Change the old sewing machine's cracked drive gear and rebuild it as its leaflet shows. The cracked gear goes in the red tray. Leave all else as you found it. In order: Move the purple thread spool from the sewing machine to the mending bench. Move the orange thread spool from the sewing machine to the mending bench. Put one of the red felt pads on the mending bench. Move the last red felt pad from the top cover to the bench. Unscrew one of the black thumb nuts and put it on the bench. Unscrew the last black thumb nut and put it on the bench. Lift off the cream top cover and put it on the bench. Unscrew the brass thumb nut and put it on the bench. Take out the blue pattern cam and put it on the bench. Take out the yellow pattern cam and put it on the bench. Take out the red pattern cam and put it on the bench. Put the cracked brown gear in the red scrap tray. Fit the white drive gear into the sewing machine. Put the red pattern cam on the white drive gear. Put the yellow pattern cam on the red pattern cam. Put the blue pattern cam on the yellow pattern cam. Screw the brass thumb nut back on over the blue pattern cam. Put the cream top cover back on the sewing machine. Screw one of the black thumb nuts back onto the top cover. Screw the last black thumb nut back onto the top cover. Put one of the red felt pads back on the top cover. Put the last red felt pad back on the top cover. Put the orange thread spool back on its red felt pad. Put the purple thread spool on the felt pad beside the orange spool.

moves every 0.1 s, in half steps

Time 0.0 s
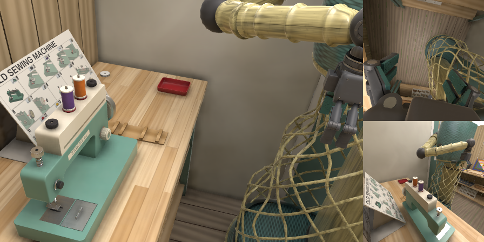C535 R594599394500600500533500595112e536571495

hold
B500500503
B500500510
B500500519
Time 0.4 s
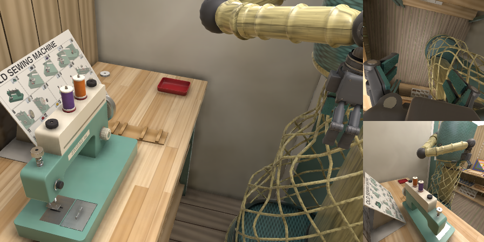C535 R596599393500600500531500595112e535571493

B500500529
R501500498 B500500539
Re505508498 B500500547
B500500554
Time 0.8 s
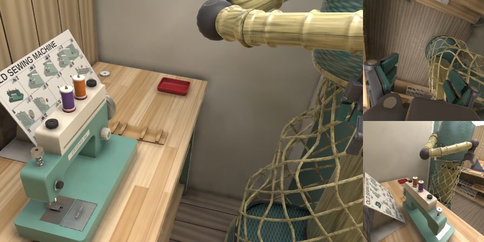C535 R605599386500600500518500598112e533572480

B500500561
B500500568
R503500499 B500500572
B500500575
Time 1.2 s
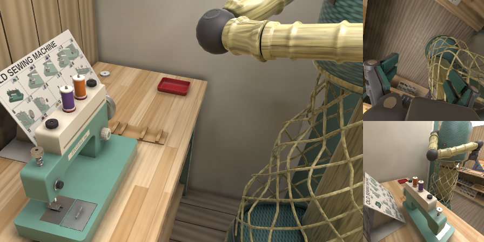C535 R622599378500600500497500600112e532572456

Re504508501 B500500578
B500500579
B500500579
B500500577
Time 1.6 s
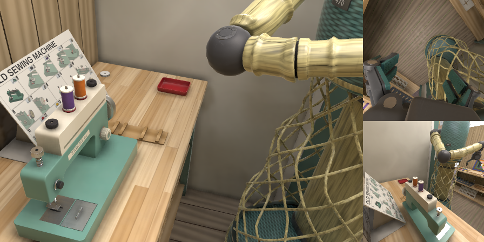C535 R642599374500600500473500596112e537573428

B500500576
B500500572
B500500566
B500500560
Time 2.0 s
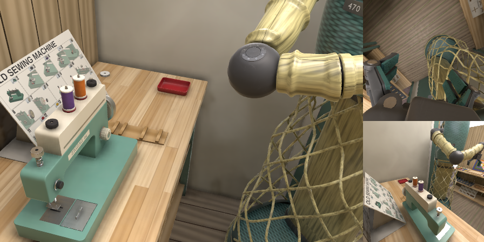C535 R661599374500600500453500588112e547573404

B500500554
B500500546
R498500499 B500500537
Re494492498 B500500528
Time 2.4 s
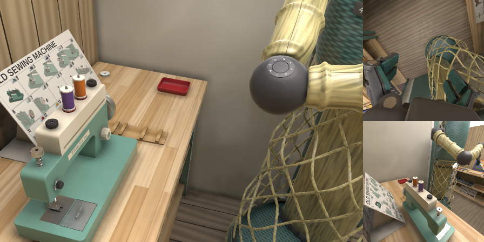C535 R672600376500600500442500581112e556573389

B500500519
B500500509
Re496494499 B505500502
B515500499
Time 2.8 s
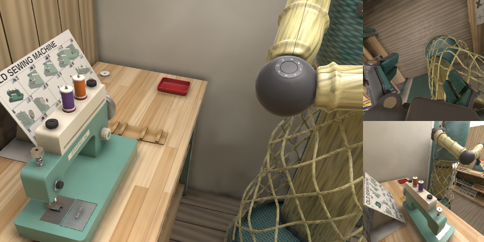C535 R674599376500600500440500580112e557571385

R494500498 B528500499
B541500499
B550500499
B556500500
